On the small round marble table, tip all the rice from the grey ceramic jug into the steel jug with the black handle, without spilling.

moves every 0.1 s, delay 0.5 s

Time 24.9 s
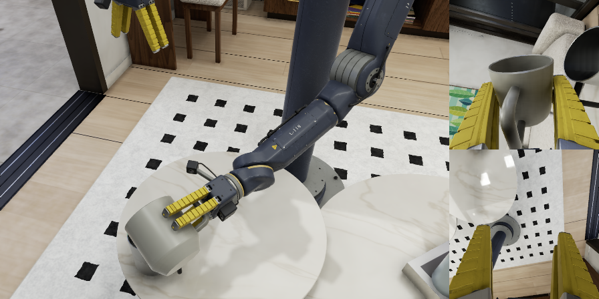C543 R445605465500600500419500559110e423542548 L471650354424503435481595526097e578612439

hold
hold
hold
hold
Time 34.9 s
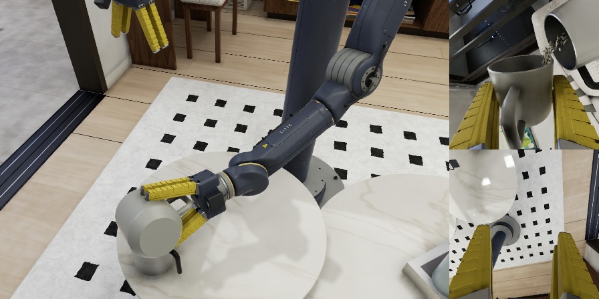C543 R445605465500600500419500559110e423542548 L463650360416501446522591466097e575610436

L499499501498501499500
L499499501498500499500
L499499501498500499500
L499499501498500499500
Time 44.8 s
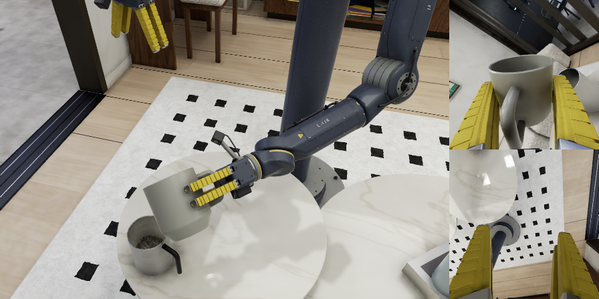C543 R445605465500600500419500559110e423542548 L477643368415500447467577554097e599616439

L503501506504502503500
L502500503
L500500502
L500499501500500500500
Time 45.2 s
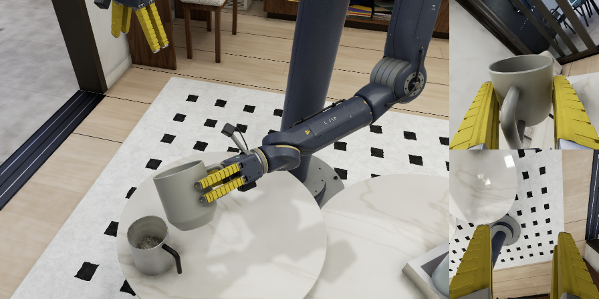C543 R445605465500600500419500559110e423542548 L481644375413500451462564567097e605617441

hold
hold
L500500502502501501500
L501501505504501502500
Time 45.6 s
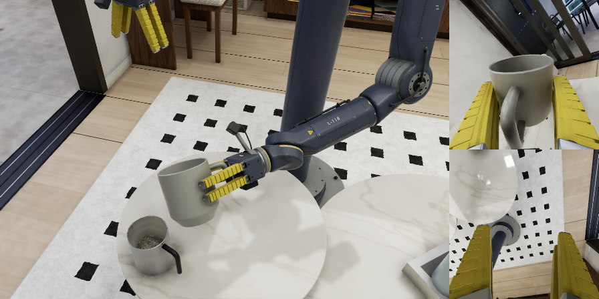C543 R445605465500600500419500559110e423542548 L482645377412499452461559571097e608617440

L503502508505502503500
L505504512507502503500
L506505514509503505500
L506506517510504506500
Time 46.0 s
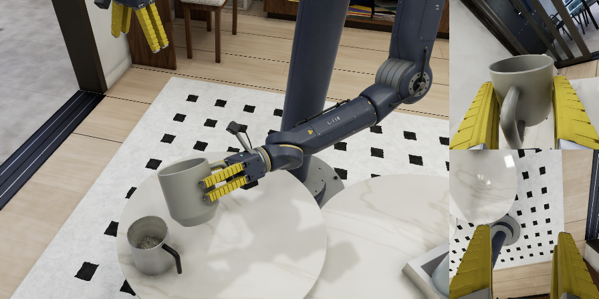C543 R445605465500600500419500559110e423542548 L482645378412499452461559571097e608617440

L506509519510504506500
L506511521510504505500
L506513521511504505500
L506513519510505505500
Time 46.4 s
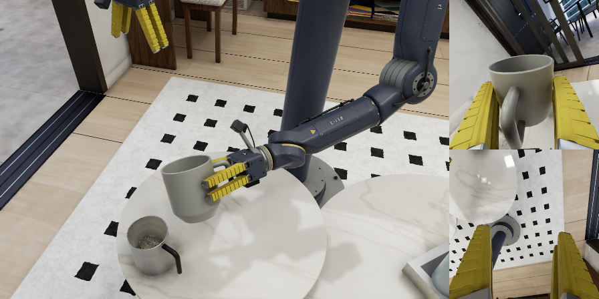C543 R445605464500600500419500559110e423542548 L484646382411501455461550577097e611617440

L507514519509505504500
L506513519508504503500
L506514518508504503500
L506514518507504503500
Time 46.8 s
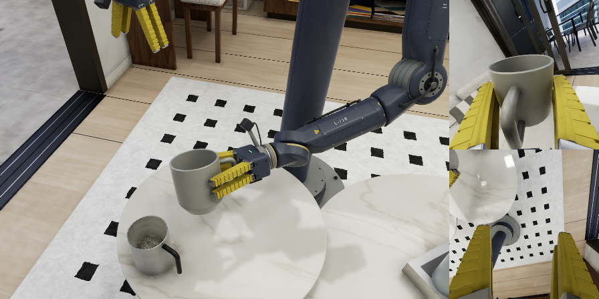C543 R445605465500600500419500559110e423542548 L486650389409500459462536585097e615616438

L506514517507504503500
L506514518506504502500
L506515517506504502500
L506516517505504502500
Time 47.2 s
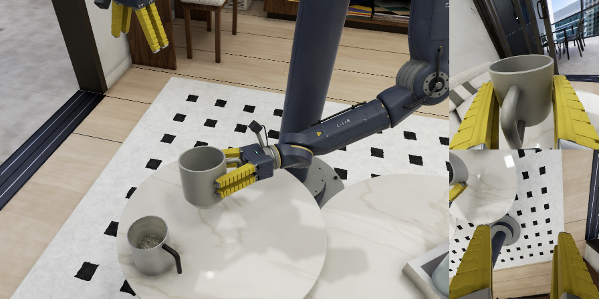C543 R445605465500600500419500559110e423542548 L489657398406500465466520592097e618615435

L505516515504503501500
L504517513504503501500
L503517510
L502516508502501500500
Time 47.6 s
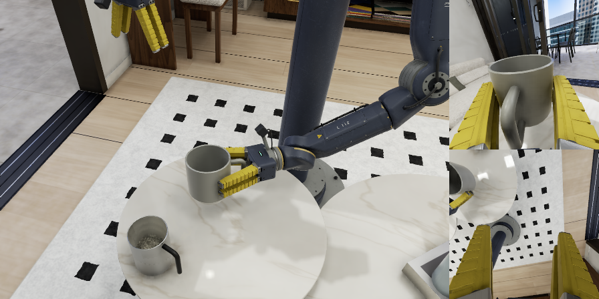C543 R445605465500600500419500559110e423542548 L492663405404500471471510595097e619614433

L502516507502501500500
L502515505
L501514504
L500513503501500500500
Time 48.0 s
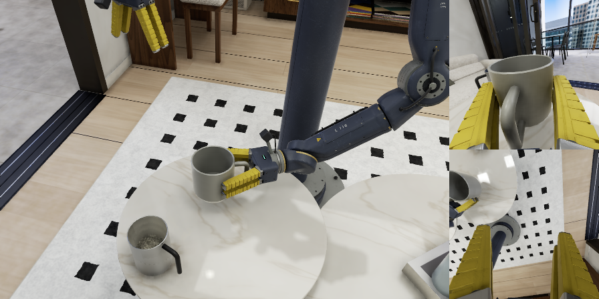C543 R445605465500600500419500559110e423542548 L494670411403500475475503597097e617614433

L500511503
L501509501
L501507501500501500500
L500506502
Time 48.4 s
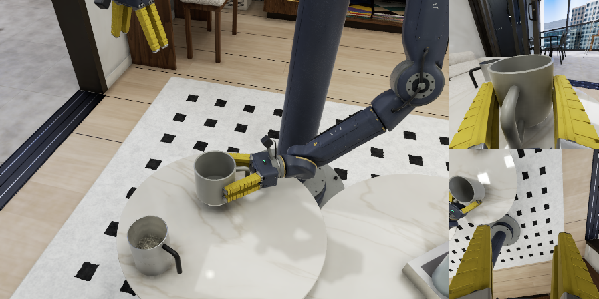C543 R445605465500600500419500559110e423542548 L495677413403500476476501597097e613615434

L500505501
L500504501
L501503500
hold
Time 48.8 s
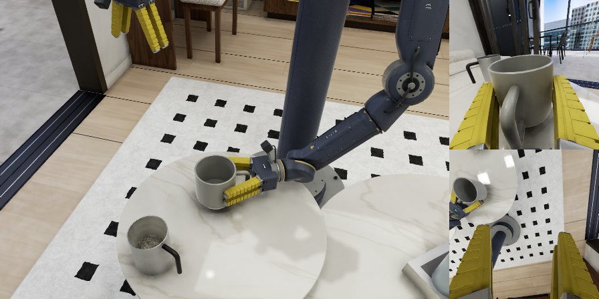C543 R445605465500600500419500559110e423542548 L495681414403500476476500597097e609616436

L501501500
hold
hold
L501502500501500500514
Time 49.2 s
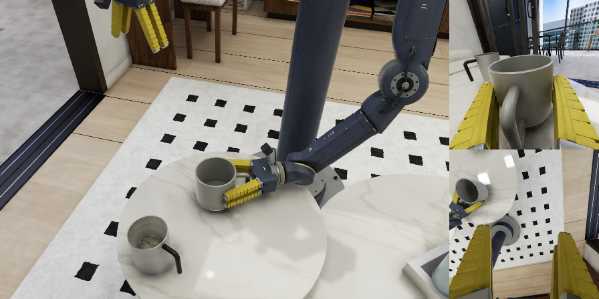C543 R445605465500600500419500559110e423542548 L496684415403500477477500597097e606616437

hold
hold
L500501500
hold
hold
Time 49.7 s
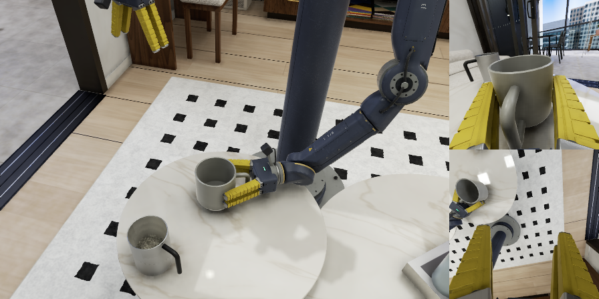C543 R445605465500600500419500559110e423542548 L496684415403500477477500597097e606616437

hold
hold
hold
hold
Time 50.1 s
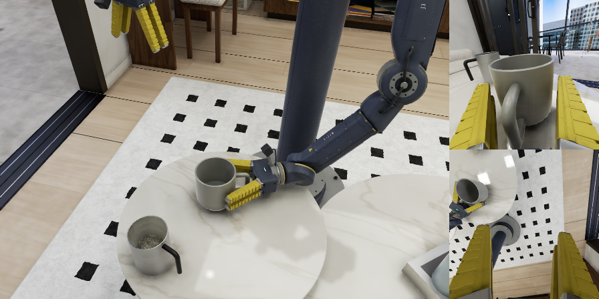C543 R445605465500600500419500559110e423542548 L496684415403500477477500597110e605616437

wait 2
L501500500
L504500501
L509500502
L514499504
L519498505
L522497506
L525496505
L526494506
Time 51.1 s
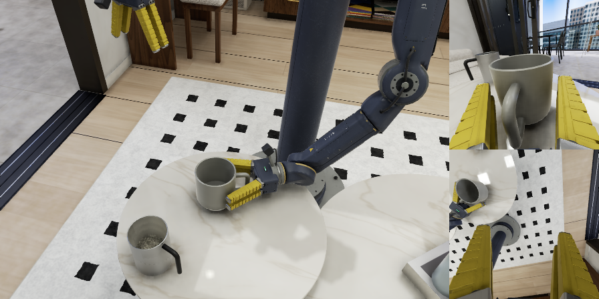C543 R445605465500600500419500559110e423542548 L497684415403500477477500597110e606616437

L526491506
L523490507
L522489506
L520488504
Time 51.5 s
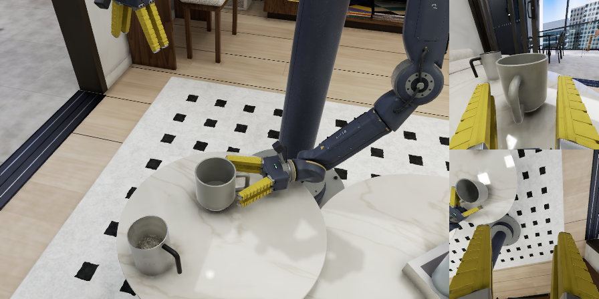C543 R445605465500600500419500559110e423542548 L505683417403500477477500597110e614616437

L519486504
L517483505
L516480504
L514478504
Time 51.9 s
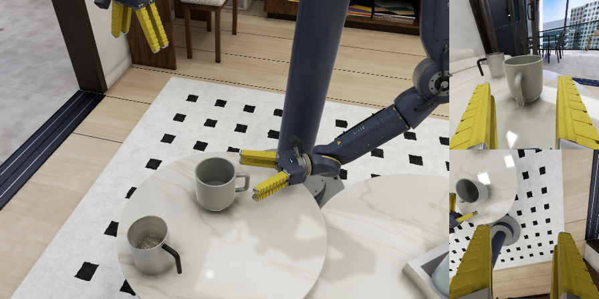C543 R445605465500600500419500559110e423542548 L515680419403500477477500597110e627614436

L512476503
L510474502
L508475502
L506475501
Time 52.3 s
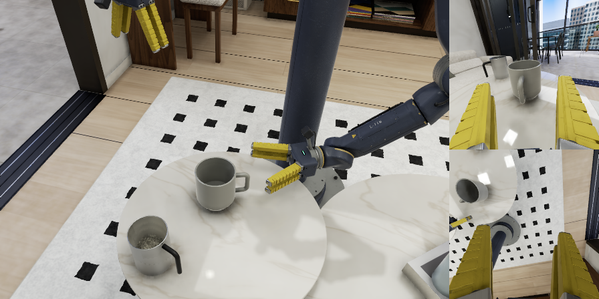C543 R445605465500600500419500559110e423542548 L523673421403501477477500597110e638611435

L505477501
L504479500
L503484501
L501489500
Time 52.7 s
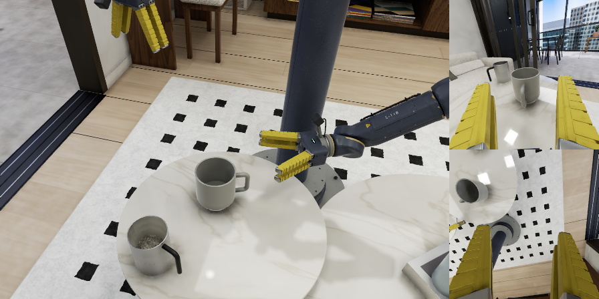C543 R445605465500600500419500559110e423542548 L527665422403501477477500597110e649606434

L500494500
hold
hold
hold
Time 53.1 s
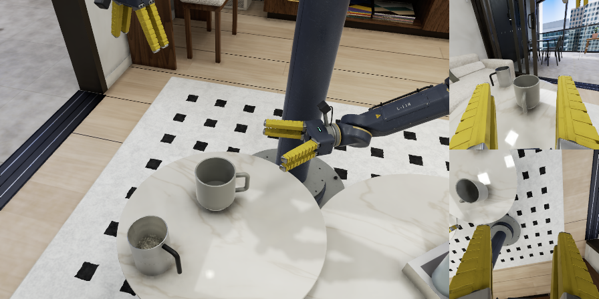C543 R445605465500600500419500559110e423542548 L530654422403500477477500597110e656602432

hold
hold
hold
hold
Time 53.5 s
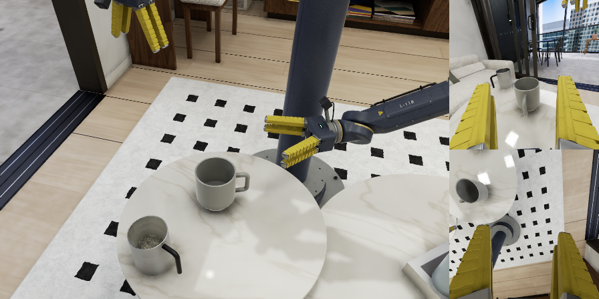C543 R445605465500600500419500559110e423542548 L530652422403500477477500597110e657601432

hold
hold
hold
hold
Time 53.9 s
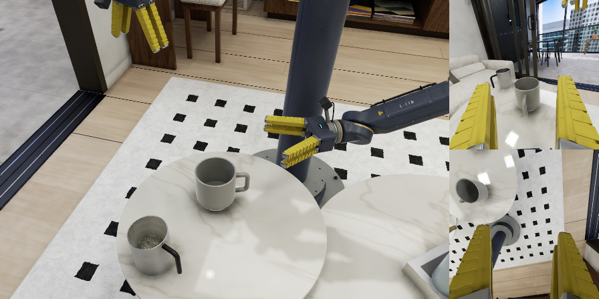C543 R445605465500600500419500559110e423542548 L530652422403500477477500597110e657601432

hold
hold
hold
hold
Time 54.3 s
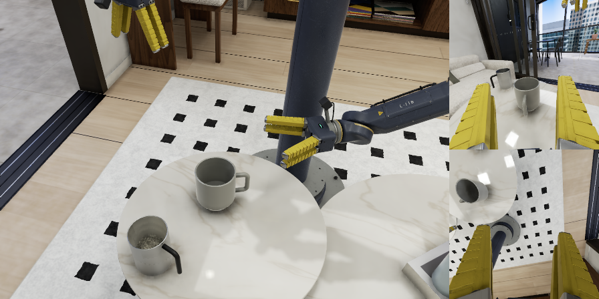C543 R445605465500600500419500559110e423542548 L530652422403500477477500597110e657601432

done
